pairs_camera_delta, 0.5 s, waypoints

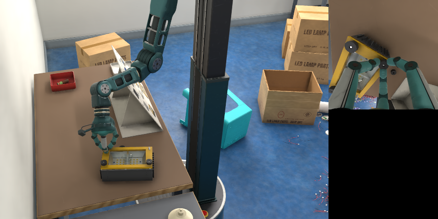R -236 154 1537, 1 81 58, -9 -58 81, 18, tips 0 -17 152, 16 9 152, -14 8 152. Base. Camera 1117, 0 -81 -58

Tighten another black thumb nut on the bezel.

position x=+1 y=-1 z=+0 rotation rx=-0.2 ry=-10.7 rz=-7.1 grip=+5 thumb thumb_x=+0 thumb_y=-3 thumb_z=+0 index index_x=+2 index_y=+0 index_z=+0 middle middle_x=-2 middle_y=+1 middle_z=+0 | base forward=+0 left=+0 turn_left=+0.0
